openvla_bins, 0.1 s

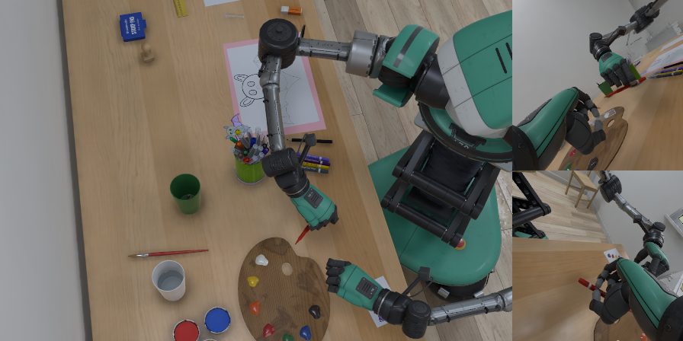R 147 115 1553, 0 47 88, 83 49 -26, 0, tips 18 35 107, 20 54 108, 6 45 63, -10 43 56, -22 42 51. L 173 235 1476, -51 3 86, 66 66 36, 1, tips 17 -35 107, 19 -55 109, 6 -45 62, -10 -43 56, -22 -41 51. Camera 1496, 0 -47 -88

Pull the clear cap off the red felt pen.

125 133 125 128 128 128 0 128 128 128 128 128 128 128 128 128 128 128 128 128 128 128 135 128 130 125 134 127 0 128 128 128 128 128 128 128 128 128 128 128 128 128 128 128
